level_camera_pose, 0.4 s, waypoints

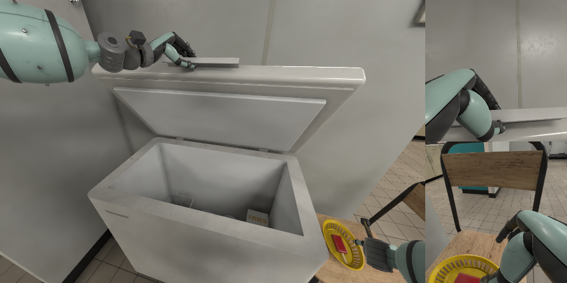R 597 645 293, 16 82 55, 96 0 -28, 42, tips 15 7 124, 15 86 125, 6 43 74, -10 40 66. L -60 27 539, 78 50 37, -7 66 -75, 11, tips 13 -29 123, 17 -55 123, 4 -56 122, -12 -56 120. Camera 1299, 0 52 86, 100 0 0
R649661323516582555596500472042t500500500i500500500m500500500r500500500 L485507385578550537493566425011t500500500i500500500m500500500r500500500

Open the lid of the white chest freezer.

Rt500501500i500499500 L490496406576558530493553415000t510470489i503516492m501504498r500501500
